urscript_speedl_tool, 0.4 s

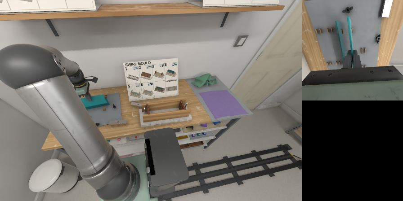R -400 517 479, 0 100 0, 26 0 -96, 4. Base. Head -100 48. Camera 1526, 0 74 67, 100 0 0

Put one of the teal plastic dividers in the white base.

speedl(in_tool([0.065, 0.021, -0.154, 0.00, 0.00, 0.00]), a=5)
rq_move(254)
set_base([0.000, 0.000, 0.000])
set_head([0.00, 0.00])
